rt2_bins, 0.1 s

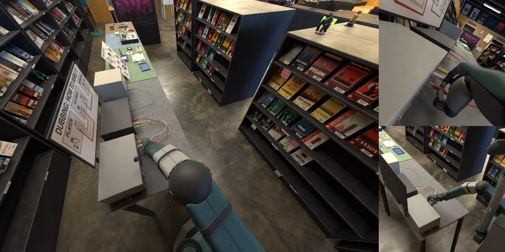R -49 711 28, -24 18 -95, 18 97 14, 1, tips 18 34 106, 19 56 108, 7 45 63. Base. Head 57 51. Camera -19 236 750, 34 52 -78, 84 -54 0

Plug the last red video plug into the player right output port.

0 128 128 128 128 128 128 255 128 128 128 128 128 128 128 128 128 128 128 128 128 128
